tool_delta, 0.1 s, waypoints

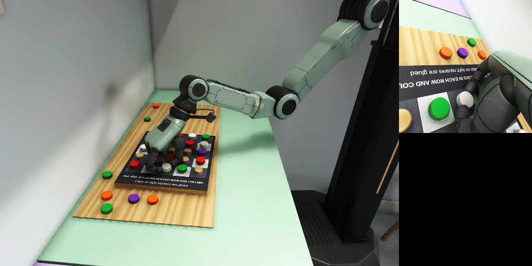R -99 501 677, 0 100 0, -79 1 -61, 13, tips 23 33 129, 24 78 131, 8 53 80, -13 50 71. Base. Camera 527, 0 48 88, 100 -1 0

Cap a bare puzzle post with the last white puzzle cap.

R500500500499500500506t500495500i499505500m500500500r500500501
